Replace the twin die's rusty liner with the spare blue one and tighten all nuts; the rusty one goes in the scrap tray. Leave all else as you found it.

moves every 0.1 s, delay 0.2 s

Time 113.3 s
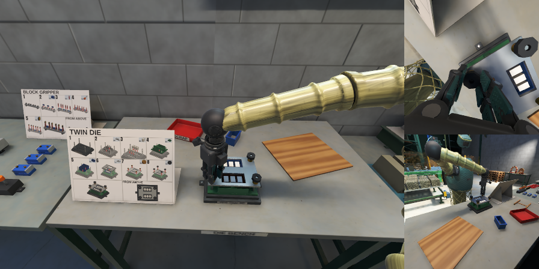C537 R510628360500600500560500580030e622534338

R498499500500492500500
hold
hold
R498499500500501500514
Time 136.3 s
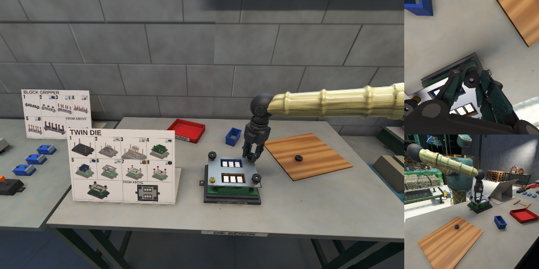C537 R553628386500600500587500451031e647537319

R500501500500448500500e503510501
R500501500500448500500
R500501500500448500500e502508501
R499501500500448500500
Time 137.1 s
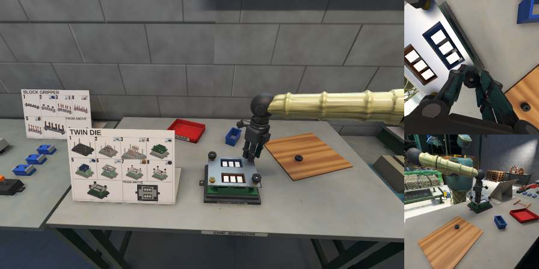C537 R554628386500600500576500565031e648543319

R499501500500500500514
hold
hold
hold
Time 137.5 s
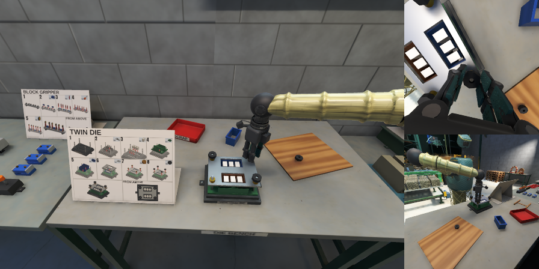C537 R553629386500600500576500565045e648543319

R500499500500503500500
R500499500500521500500
R499500500500541500500e499496500
R499500499500550499500
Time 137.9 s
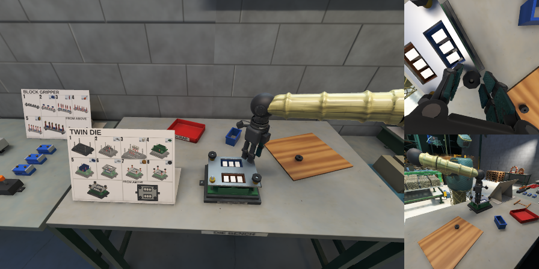C537 R554629386499600500588501548045e648542319

R500500500500552499500e498493500
R499499500500552500500
R500500500500552500500e499495499
R500499500500552500500
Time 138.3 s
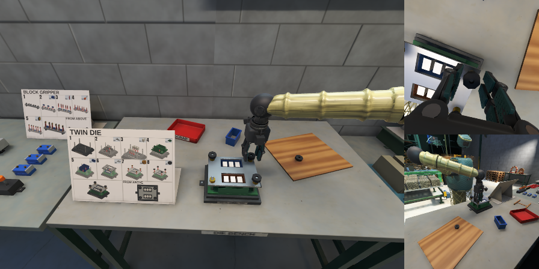C537 R553629386500600500598500482045e647539319

R500500500500552500500e497492499
R499499500500552500500e497493500
R499499499500552499500
R500500500500552499500e496490500
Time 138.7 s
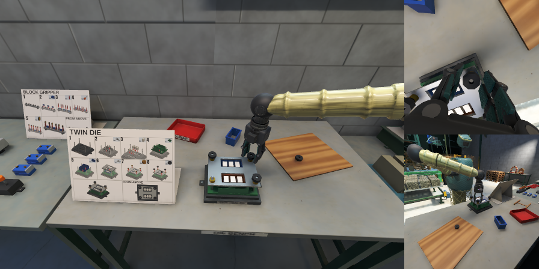C537 R553629386499600500549500413045e646536318

R499500500500552500500
R499500500500552500500e497492499
R500499500500551500500
R500499499500552499500e497491499
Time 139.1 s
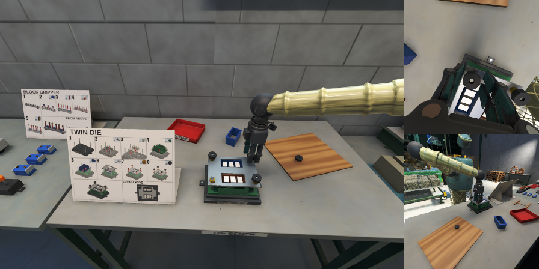C537 R553629386500600500474500403045e644532318

R500499499500552499500
R499500500500552500500e495490500
R499500500500552500500
R500500500500552500500e493489500
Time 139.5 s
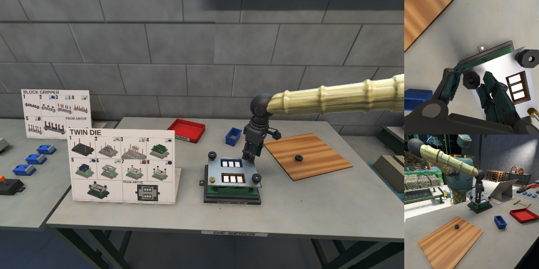C537 R553629386500600500414500449045e642528318

R500499500500552500500e494490499
R500499500500552499500e493489500
R499500499500552499500
R499500500500552500500e491486500
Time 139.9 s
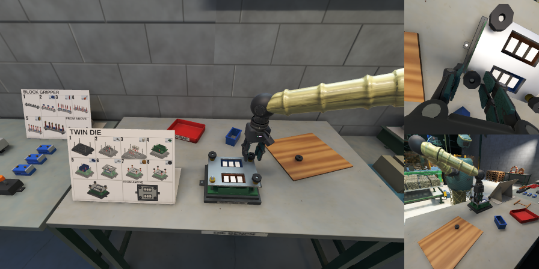C537 R554629386500600500401500515045e639523318

R499499500500552500500e492487499
R500499500500554500500e491485499
R500499500500554500500e489483499
R500500500500554500500e487482499
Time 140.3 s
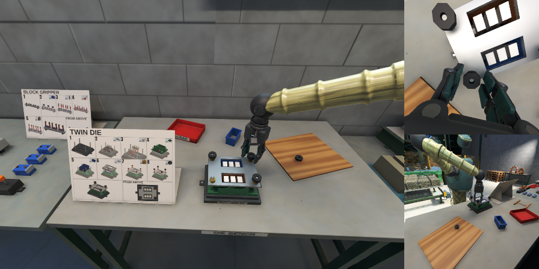C537 R553629386500600500441500581045e635516318

R499500499500545499500e488485499
R500499499500531499475
R500499500500516500500
R500500500501506500500
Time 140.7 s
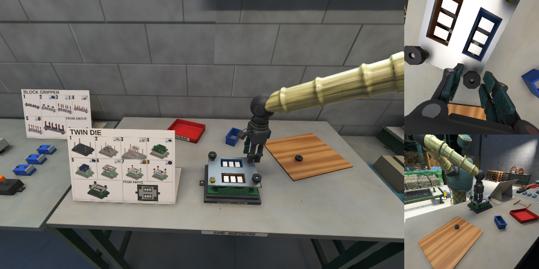C537 R554628386500600499505501600039e630510318

hold
hold
R500500500500486500500e505507501
R499500500500464500500e512515501
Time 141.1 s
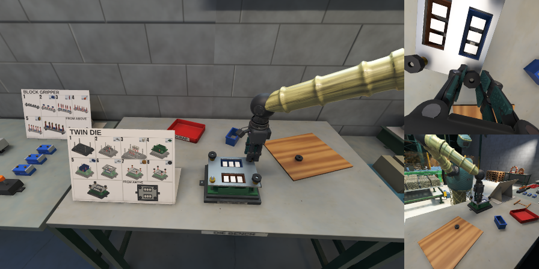C537 R554629386500600500505500600031e630509317

R499500500500450500500
R499500500500446500500e514519501
R499500500499446500500
R500500499499446500500e512518501
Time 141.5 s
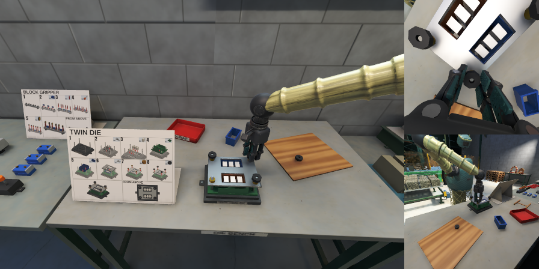C537 R554628386500600500438500578031e635515318

R500500499499446500500
R500500499499446500500e510516501
R500500499499446500500
R500500499499447500500e507514501
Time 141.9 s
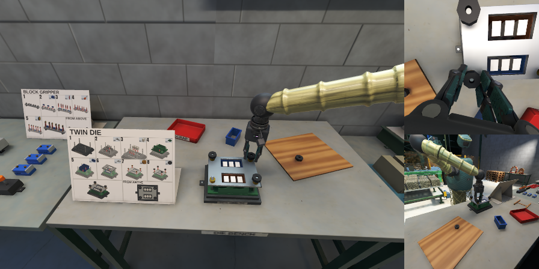C537 R554629386500600500400500509031e639522318

R500500499500448500500
R500500499500449500500e507513501
R500500499500449500500
R500500499500449500500e505512501
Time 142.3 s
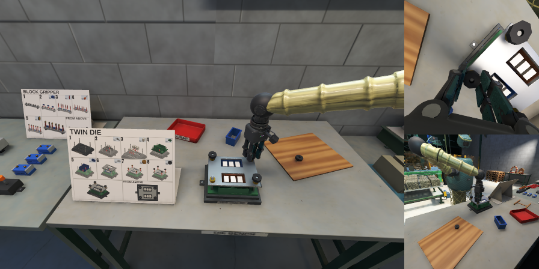C537 R553628386500600500417500445031e642528318

R500500499500448500500
R500500500500448500500e504511501
R500500500500448500500
R500500500500449500500e504510501
